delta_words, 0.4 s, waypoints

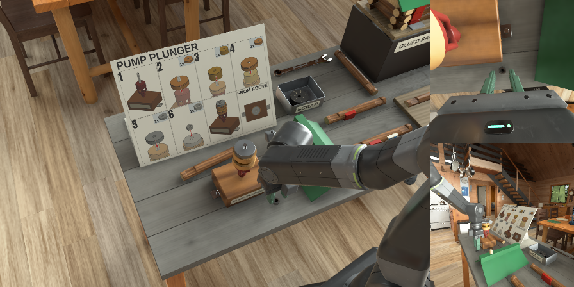R 165 918 521, 0 100 0, 92 0 40, 30. Base. Camera 952, 0 80 60, 100 -1 0

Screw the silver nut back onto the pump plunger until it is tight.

R down 20 cw 1 B500500500
